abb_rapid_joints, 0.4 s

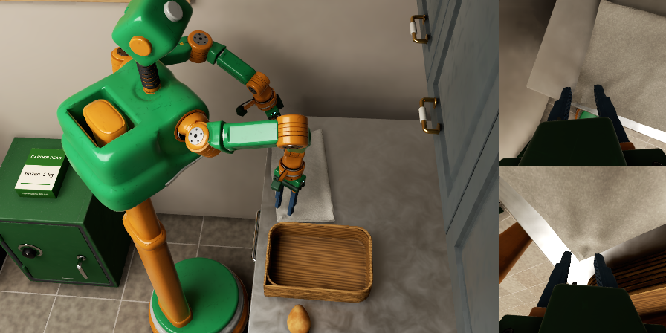R joints -55 132 5 119 98 -40 31, 233 -287 41, -21 -5 -98, 24 -97 -1, 32. L joints 80 -3 -107 69 71 -63 62, 419 -49 42, 26 -8 -96, -30 -95 0, 32. Torso joints 917. Camera -345 -962 1394, 35 50 -79, 78 -63 -6
T_ROB_R: MoveAbsJ [-55.2,131.7,5.1,119.1,97.7,-39.8,31.3], vmax, fine, tool0;
T_ROB_R: g_MoveTo 31.8;
T_ROB_L: MoveAbsJ [79.7,-3.3,-107.2,68.6,71.2,-62.9,62.3], vmax, fine, tool0;
T_ROB_L: g_MoveTo 31.6;
Set_torso [917.3];

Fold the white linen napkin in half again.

T_ROB_R: MoveAbsJ [-56.2,135.9,15.5,113.9,102.4,-40.2,28.9], vmax, fine, tool0;
T_ROB_L: MoveAbsJ [82.2,3.8,-106.2,78.8,70.1,-59.8,54.1], vmax, fine, tool0;
